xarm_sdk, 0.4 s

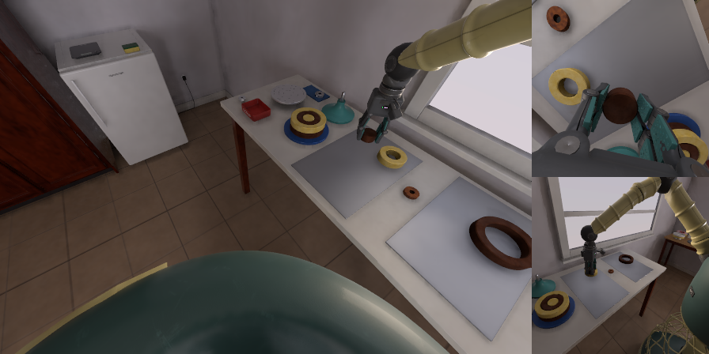R 774 -25 138, 0 0 -100, -20 98 0, 47. Camera 117 35 602, 55 28 -79, 46 -89 0
arm.set_servo_cartesian([773.6, -25.4, 138.0, -179.8, -0.2, -168.4])
arm.set_gripper_position(357)

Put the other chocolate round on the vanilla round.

arm.set_servo_cartesian([807.3, 65.6, 142.9, -180.0, 0.1, -168.5])
arm.set_gripper_position(283)
